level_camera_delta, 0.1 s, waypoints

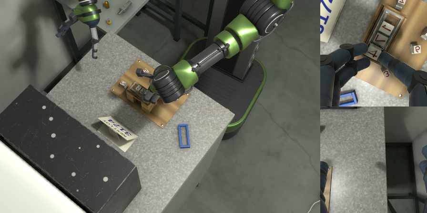R -286 1154 731, -39 78 -50, -83 -6 56, 126, tips 0 -75 146, 12 74 147, -12 74 147. L -39 1206 567, -35 93 5, 27 5 96, 11, tips 0 15 145, 12 -16 146, -12 -11 146. Camera 1324, 0 92 39, 100 0 0

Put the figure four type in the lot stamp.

R499500500500499501500 L502504502500499500498t500498499i500501500m500500500
